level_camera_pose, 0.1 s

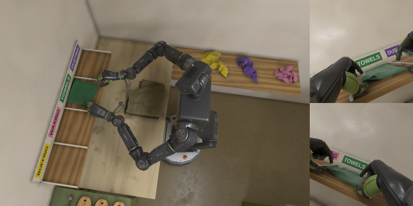R -360 1365 658, -75 59 -30, -64 -76 9, 16, tips 15 25 124, 15 69 126, 6 44 74, -10 40 66, -22 39 59. L -400 1364 514, -64 59 50, 64 77 -9, 15, tips 15 -26 124, 15 -68 125, 6 -43 74, -10 -41 66, -21 -39 60. Base. Camera 2457, 1 93 36, 100 -1 0
R410841414425559470436424509016t500500500i500500500m500500500r500500500l500500500 L400841379436559550564577491015t500500500i500500500m500500500r500500500l500500500 B500500500

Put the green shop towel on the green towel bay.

R414840415426559469436424508015i500499500 L405840377436559550564577491015i499500500
